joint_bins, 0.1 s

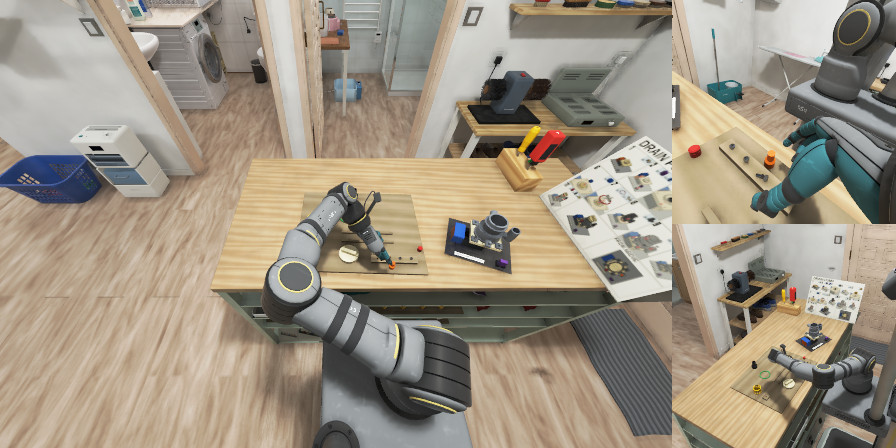R joints -74 75 -77 101 32 92 160, 372 11 67, 12 -52 -85, -98 -22 0, 47, tips 13 -2 104, 13 78 105, 5 36 62. Torso joints 592. Base. Head 0 53. Camera 14 160 676, 60 0 -80, 0 -100 0

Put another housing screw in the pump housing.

128 128 128 128 128 128 128 101 128 130 125 128 125 126 128 128 128 128 128 128 128 128 128
